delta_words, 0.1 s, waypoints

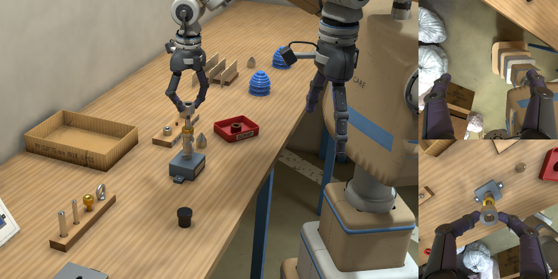R -37 560 1173, 0 100 0, 82 0 57, 25, tips 0 -20 145, 0 22 146. L 203 408 790, 0 100 0, -15 0 99, 126, tips 0 75 146, 0 -74 147. Base. Camera 753, 1 49 87, 100 -3 0

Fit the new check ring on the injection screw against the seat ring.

R left 1 down 12 near 1 cw 1 close 15t500520491i500469486 L right 0 tipaway 0
